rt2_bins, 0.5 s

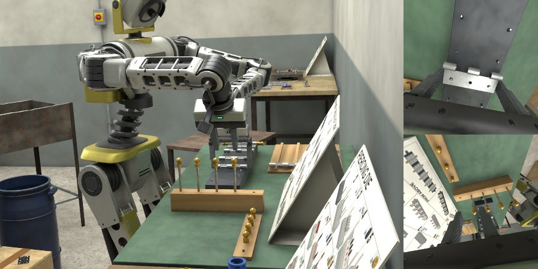R 511 -343 205, -16 51 -85, -96 -29 0, 33. L 346 23 43, 0 -1 -100, -96 -29 0, 100. Base. Camera 1067 -1470 511, -47 86 -22, 88 47 -5

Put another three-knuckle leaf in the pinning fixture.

0 128 128 128 128 128 128 180 128 128 126 129 127 127 0 128 128 128
